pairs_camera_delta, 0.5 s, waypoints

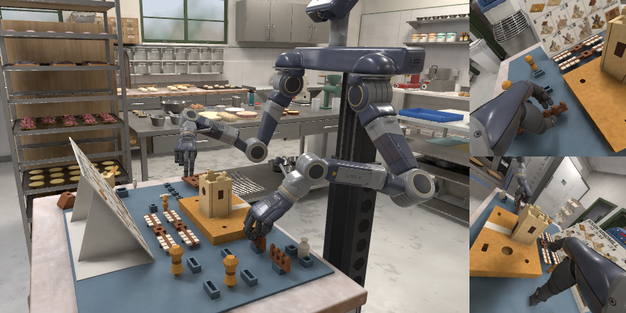R -161 60 1292, 0 100 -3, 5 -3 -100, 96, tips 15 -12 123, 23 106 124, 6 106 125, -10 40 66, -21 39 60. L 65 212 991, -13 86 49, 89 -12 45, 22, tips 15 -28 124, 24 -65 125, 6 -65 125, -10 -40 66, -22 -39 60. Base. Camera 1448, 1 -96 -28

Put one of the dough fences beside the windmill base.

R: position x=+0 y=+0 z=+0 thumb thumb_x=+0 thumb_y=+0 thumb_z=+0 index index_x=+0 index_y=+0 index_z=+0 ring ring_x=+0 ring_y=+0 ring_z=+0 little little_x=+0 little_y=+0 little_z=+0 | L: position x=+0 y=+3 z=+1 rotation rx=+0.0 ry=+0.0 rz=+0.1 grip=-5 thumb thumb_x=+0 thumb_y=-4 thumb_z=+0 index index_x=+0 index_y=+4 index_z=+0 middle middle_x=+0 middle_y=+4 middle_z=+0 ring ring_x=+0 ring_y=+0 ring_z=+0 little little_x=+0 little_y=+0 little_z=+0 | base forward=+0 left=+0 turn_left=+0.0
